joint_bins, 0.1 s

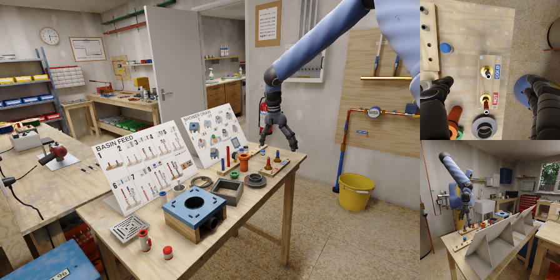R joints 18 134 -67 107 -47 30 -47, 182 -912 116, -12 3 -99, -64 76 10, 152, tips 0 -89 177, 15 87 179, -15 87 178. Torso joints 637. Base. Camera 639 89 560, -10 -93 -35, -99 14 -7

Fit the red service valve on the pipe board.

128 128 134 130 126 128 135 221 128 129 128 128 126 128 128 126 128 128 128 128 128
